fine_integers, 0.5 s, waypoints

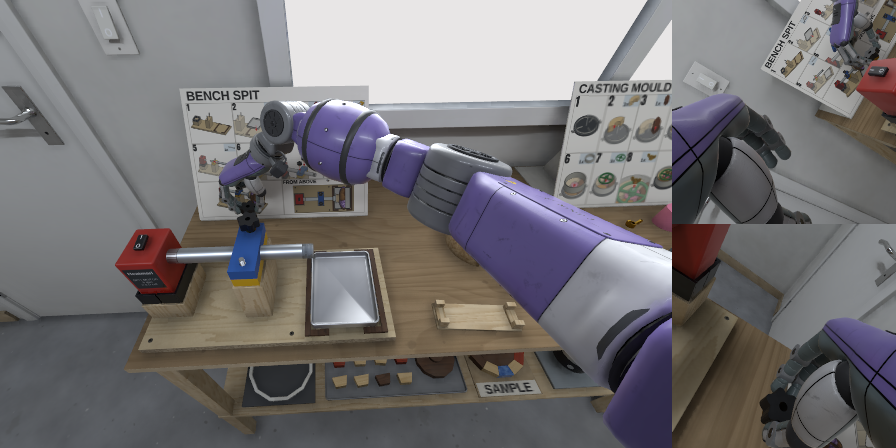R 652 -17 89, 6 1 -100, 43 90 4, 26, tips 15 25 125, 24 67 126, 6 66 125, -10 42 57. L 517 329 253, 41 9 -91, -71 66 -26, 53, tips 15 -13 124, 21 -81 126, 4 -81 125, -12 -81 122. Base. Head -22 45. Camera 163 -30 493, 65 -26 -71, -37 -93 0
65237,-1703,8885,6856,30103,374,2627,1486,2519,12452,2357,6660,12574,625,6633,12519,-995,4170,5683,51677,32931,25339,-11391,24659,-1346,5308,1499,-1270,12433,2141,-8066,12557,398,-8091,12505,-1221,-8107,12209,0,0,0,-3767,7925

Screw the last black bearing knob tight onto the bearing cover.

61281,1905,18385,1999,29771,994,1163,1512,3336,12262,2304,6281,12457,627,6388,12441,-995,4218,5794,51663,32927,25329,-11392,24659,-1340,5341,1463,-1322,12431,2138,-8018,12552,403,-8123,12499,-1223,-8090,12207,-10,-6,-3,-3760,7923
